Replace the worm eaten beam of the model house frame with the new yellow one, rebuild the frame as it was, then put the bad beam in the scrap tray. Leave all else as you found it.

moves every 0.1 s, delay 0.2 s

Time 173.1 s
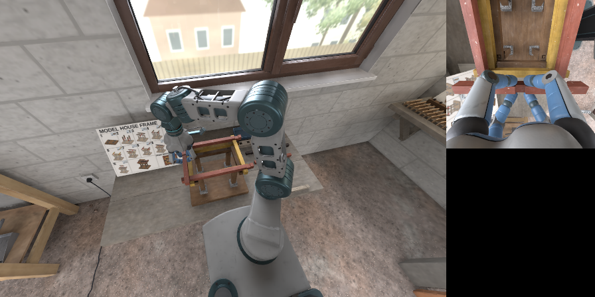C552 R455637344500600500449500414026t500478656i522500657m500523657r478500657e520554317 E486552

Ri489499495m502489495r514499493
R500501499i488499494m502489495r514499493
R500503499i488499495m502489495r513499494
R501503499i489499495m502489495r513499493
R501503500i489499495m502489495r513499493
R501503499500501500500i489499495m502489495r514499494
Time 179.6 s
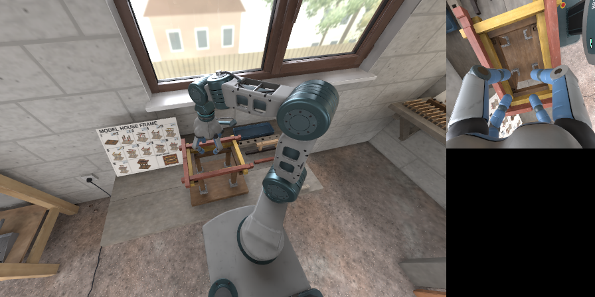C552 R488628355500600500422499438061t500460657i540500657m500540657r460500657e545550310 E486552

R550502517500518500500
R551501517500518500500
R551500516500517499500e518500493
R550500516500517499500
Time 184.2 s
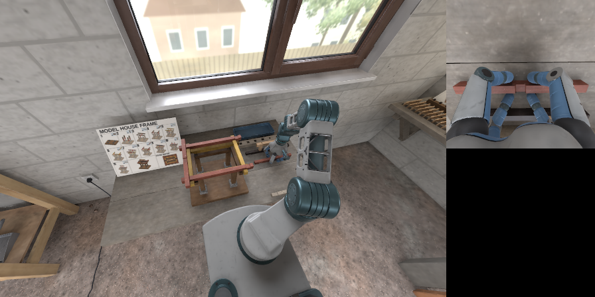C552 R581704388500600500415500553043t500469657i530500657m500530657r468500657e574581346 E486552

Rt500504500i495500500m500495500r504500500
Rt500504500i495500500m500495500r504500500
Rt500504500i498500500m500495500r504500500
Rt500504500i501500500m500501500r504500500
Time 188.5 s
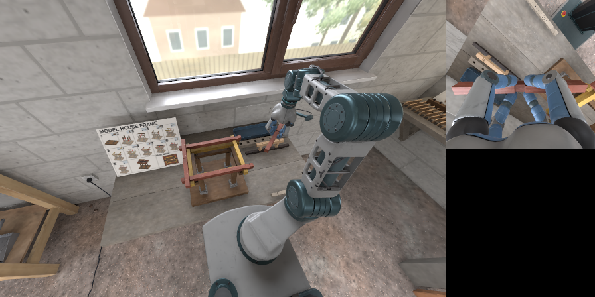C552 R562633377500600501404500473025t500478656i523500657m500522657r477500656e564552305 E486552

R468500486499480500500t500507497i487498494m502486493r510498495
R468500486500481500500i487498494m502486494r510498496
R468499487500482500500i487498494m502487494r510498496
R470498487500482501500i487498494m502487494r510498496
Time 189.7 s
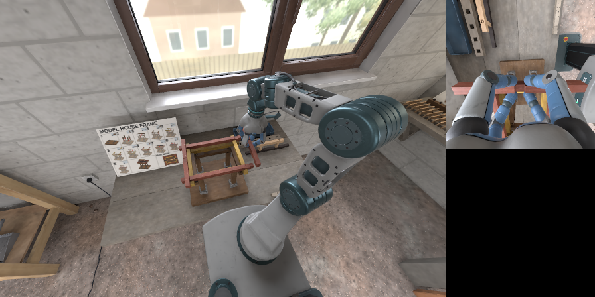C552 R527633361500600501445500416025t500478656i523500657m500522657r477500656e559550299 E486552

R492508496i487498494m502487494r509498496
R495508498i487498494m502487494r509498496
R496508498i487498494m502487494r509498496
R497507499i487498494m502487494r509498496
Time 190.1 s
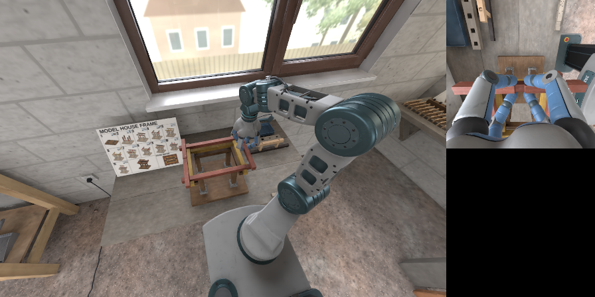C552 R522636360500600501447501415025t500478656i523500657m500522657r477500656e558550301 E486552

R498504499i487498494m502487494r509498496
R498502500i487498494m502487494r509498496
Ri487498494m502487494r509498496
R500500500i487498494m502487494r509498496
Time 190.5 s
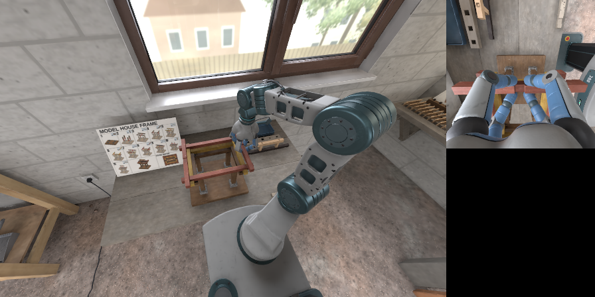C552 R521638359500600500447500415025t500478656i523500657m500522657r477500656e558550301 E486552

Ri487498494m502487494r509498496
Ri487498494m502487494r509498496
Ri487498494m502487494r509498496
Ri487498494m502487494r509498496
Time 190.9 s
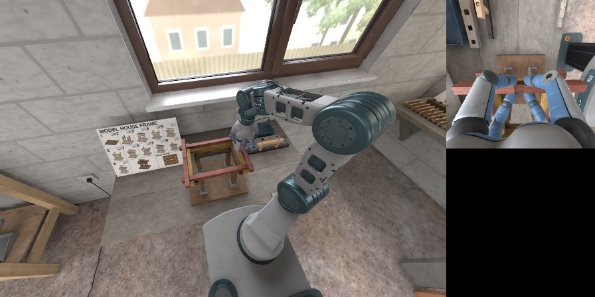C552 R521638359500600500447500415025t500478656i523500657m500522657r477500656e558550301 E486552

Ri487498494m502487494r509498496
Ri487498494m503487494r509498496
Ri487498494m503487494r509498496
Ri487498494m503487494r509498496
Ri487498494m503487494r509498496
R500501499499500500500i487498494m503487494r509498496
R499502499499501500500i487498495m503487494r509497497
R499502499i487497495m503487494r509497497
R500501499i487497494m503487494r509497496
Ri487497494m503487494r509497496
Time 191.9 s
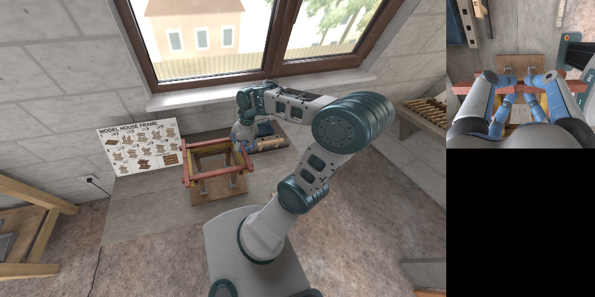C552 R520639359500600500447500415025t500478656i523500657m500522657r477500657e557550302 E486552

Ri487497494m503487494r509497496
Ri487497494m503487494r508497496
R500500500i487497494m503487494r508497496
Ri487497494m503487494r508497496
Ri487497494m503487494r508497497
Ri487497494m503487494r508497497
Ri487497494m503487494r508497497
Ri487497494m503487494r509497497
Ri487497494m503487494r508497497
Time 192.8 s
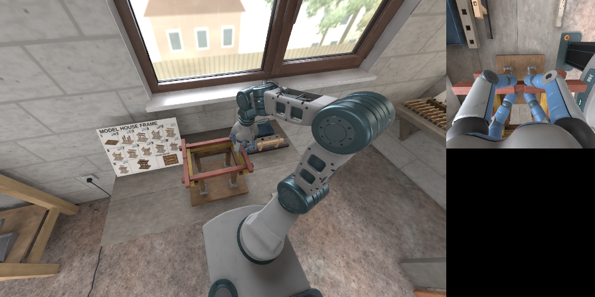C552 R521639359500600500447500415025t500478656i523500657m500522657r477500657e557550302 E486552

R500500500i487497494m503487494r508497496
R500501500i487497494m503487494r508497496
R500502500i487497494m503487494r508497496
R500502500i487497494m503487494r508497497
R500502500i487497494m503487494r508497497
R500503500i487497494m503487494r508497497
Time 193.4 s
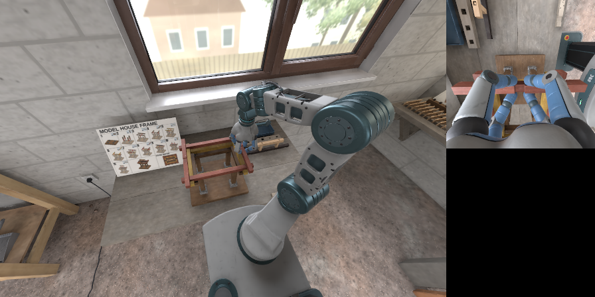C552 R521640359500600500447500415025t500478656i523500657m500522657r477500656e557550302 E486552

R500503500i487497494m503487494r508497497
R500502500t501508497i487497494m503487494r508497497
R500502500i487497494m503487494r508497497
R499502500i487497494m503487494r508497497
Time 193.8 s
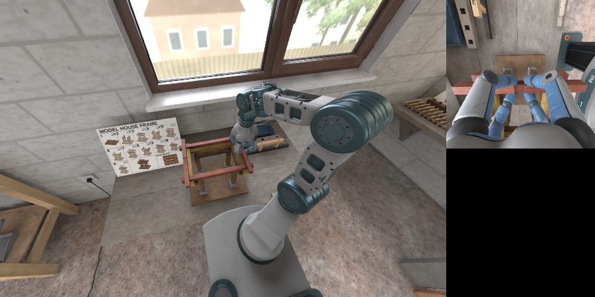C552 R521641359500600500447500415025t500478656i523500657m500522657r477500656e557550302 E486552

R499502500t501507497i487497494m503487494r508497496
R500502500t501506498i487497494m503487494r508497497
R500503500i487497494m503487494r508497497
R500504499t501506497i487497494m503487494r508497497
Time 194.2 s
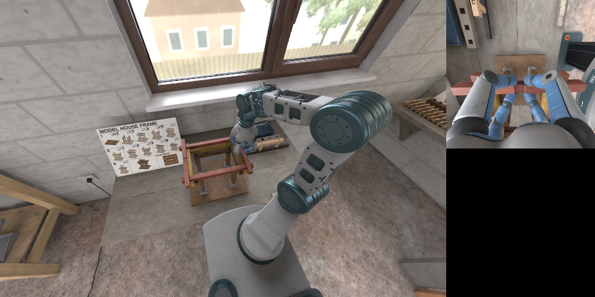C552 R520642359500600500447500415025t500478656i523500657m500522657r477500656e557550303 E486552

Rt501507497i487497494m503487494r508497497
Ri487497494m503487494r508497497
R500502500i487497494m503487494r508497497
Ri487497494m503487494r508497497
Ri487497494m503487494r508497497
Ri487497494m503487494r508497497
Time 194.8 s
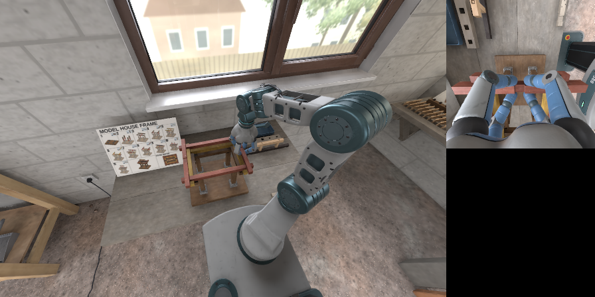C552 R521642359500600500447500415026t500477656i523500657m500523657r476500656e557550303 E486552

Ri487497494m503487494r508497497
Rt500503498i493498497m502494497r504498498
Rt500501500i499500500m500501500r500500499
Rt500498500i502500500m500502500r498500500
Rt500496500i504500500m500504500r496500500
Rt500489500i511500500m500511500r489500501
Rt500482500i518500499m500518499r482500500
Rt500487501i514500500m500514500r488500501
Rt500494501i507500500m500507500
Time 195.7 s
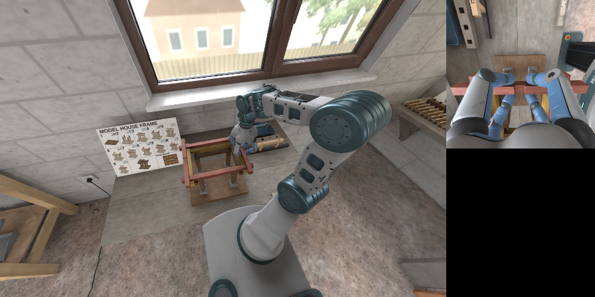C552 R521643359500600500447500415048t500466657i533500657m500533657r466500657e557550303 E486552

hold
hold
Ri499500500
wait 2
R500496500
R500491500
R500484499
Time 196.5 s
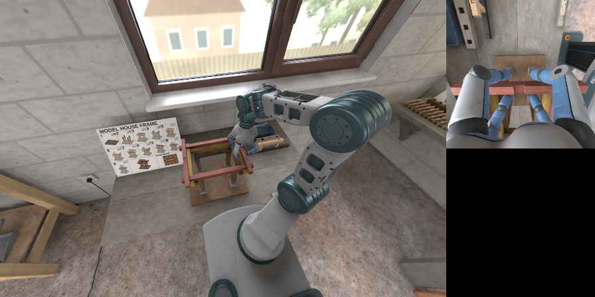C552 R521642359500600500447500415061t500460658i540500657m500540657r460500658e557550302 E486552

R502477501500501500500
R508474507500504500500
R515476515499508500500
R523485521499513500500
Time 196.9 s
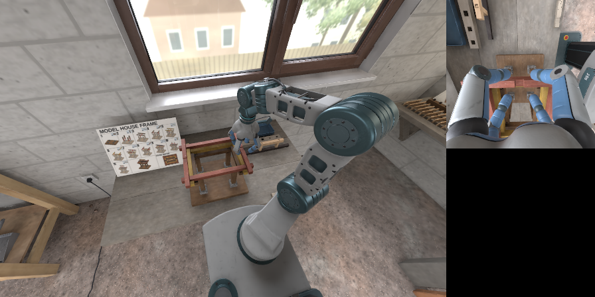C552 R522633360500600500445500417061t500460658i540500657m500540657r460500658e559550300 E486552

R528494525500518499500e503503511
R531498526500520499500
R532499526500520500500
R530499529501519500500
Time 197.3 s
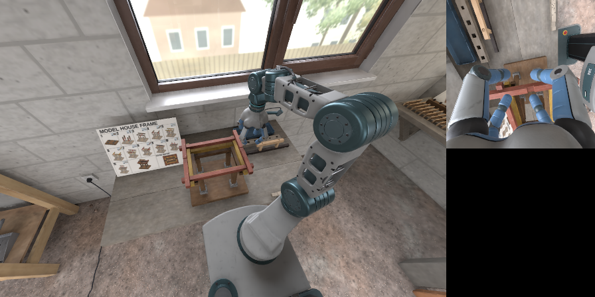C552 R533629369500600499427499432061t500460658i540500657m500540657r460500658e559551304 E486552

R530500529501519500500
R532500528501520499500
R532500528501520499500
R531500528501519500500
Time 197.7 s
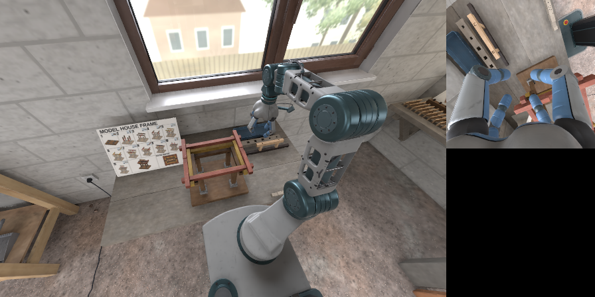C552 R547629381500600499410499456061t500460658i540500657m500540657r460500658e560553312 E486552

R530501527501519500500
R529505527500520499500
R527510526500520499500
R524519522501519499500
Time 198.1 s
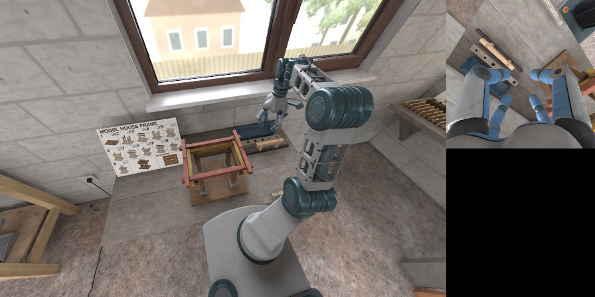C552 R560630393500600499401500484061t500460658i540500657m500540657r460500658e562556322 E486552

R520526517501519499500
R515532514501520500500
R511535513501520500500
R511536511501519499500
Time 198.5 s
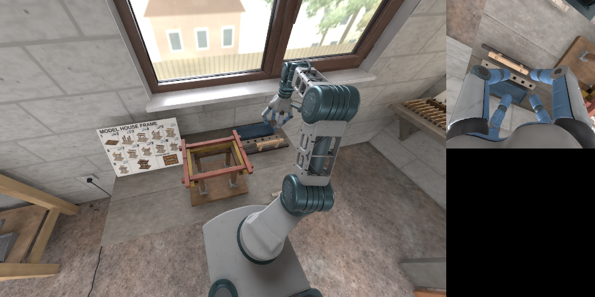C552 R569640401500600499401500512061t500460658i540500657m500540657r460500658e565561331 E486552

R510536511501519499500
R509537510501519500500
R508539509501518500500
R507539508501513500500
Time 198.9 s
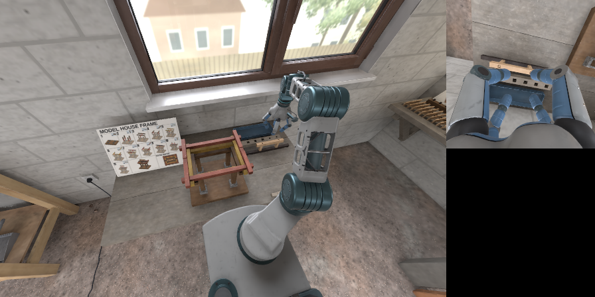C552 R573656405500600499408500540061t500460658i540500657m500540657r460500658e566566338 E486552

R504539506501507500500
R503539503500503500500e504519513
R502539501
R501536500
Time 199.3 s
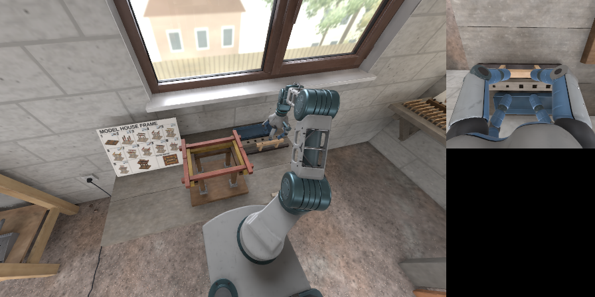C552 R575672408500600499414500552061t500460658i540500657m500540657r460500658e568573345 E486552

R500533500
R500529500
R500527501
R499525501
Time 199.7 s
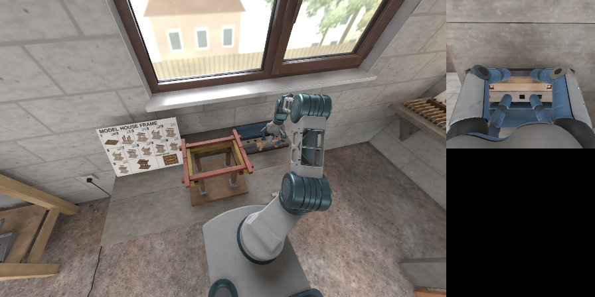C552 R576687408500600499414500552061t500460658i540500657m500540657r460500658e569580350 E486552

R499523500
R501521499
R502519500
R501516500
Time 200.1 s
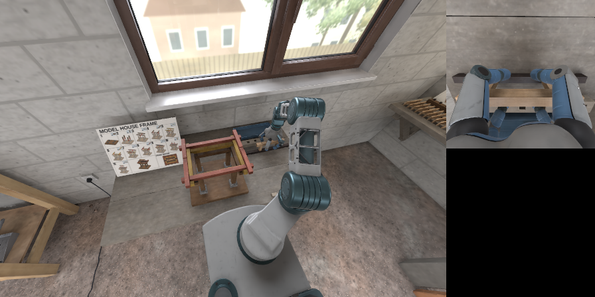C552 R576697408500600499414500552061t500460658i540500657m500540657r460500658e569585354 E486552

R500513500
R500509500
R500507500
R500505500
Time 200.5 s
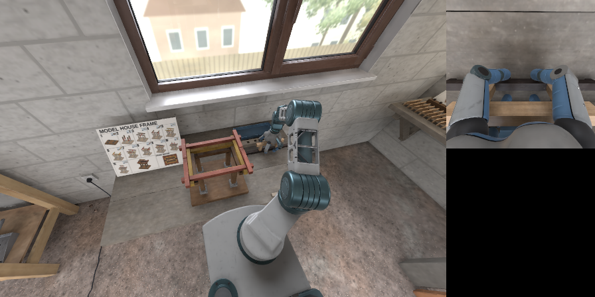C552 R576703408500600500414500552061t500460658i540500657m500540657r460500658e569589356 E486552

R500504500
hold
hold
R499500499
